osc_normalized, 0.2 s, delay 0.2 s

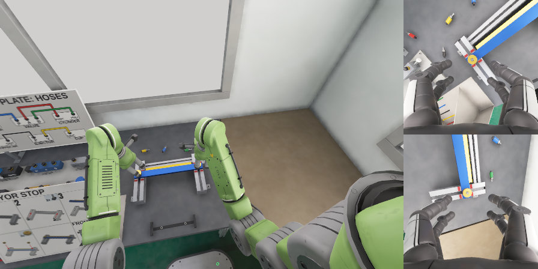R 500 -89 177, 29 8 -95, 95 -15 28, 67, tips 18 -42 147, 18 41 147, -18 41 147, -18 -41 147. L 518 199 170, 21 0 -98, -66 -74 -14, 70, tips 18 43 147, 18 -43 147, -18 -43 147, -18 43 146. Base. Camera 108 -15 821, 61 -13 -78, -20 -98 0

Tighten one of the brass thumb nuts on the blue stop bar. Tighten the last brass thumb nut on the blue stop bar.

[-0.105, -0.024, 0.048, 0.057, -0.167, -0.001, -0.11, 0.000, 0.000, 0.000, 0.000, 0.000, 0.000, 0.000, 0.000, 0.000, 0.000, 0.000, 0.000, -0.093, -0.001, 0.061, 0.003, -0.148, -0.002, -0.11, 0.000, 0.000, 0.000, 0.000, 0.000, 0.000, 0.000, 0.000, 0.000, 0.000, 0.000, 0.000, 0.000, 0.000, 0.000]
